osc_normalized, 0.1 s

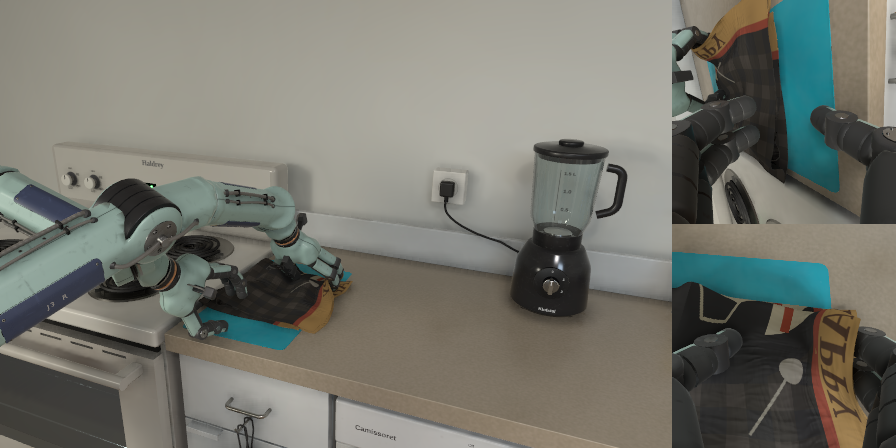R 947 -367 29, 62 -7 -78, -3 -100 6, 81, tips 0 -51 176, 15 52 178, -15 53 178. L 672 -300 63, 73 -16 -66, -66 6 -75, 50, tips 0 37 177, 15 -35 178, -15 -36 178. Camera -138 -862 569, 88 35 -32, 38 -93 1

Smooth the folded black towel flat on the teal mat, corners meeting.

[0.001, 0.009, 0.000, 0.000, 0.000, 0.000, -0.23, 0.000, -0.012, 0.000, 0.000, 0.011, 0.000, 0.000, 0.010, 0.000, 0.000, 0.001, 0.000, 0.000, 0.000, 0.000, 0.35, 0.000, 0.000, 0.000, 0.000, 0.000, 0.000, 0.000, 0.000, 0.000]
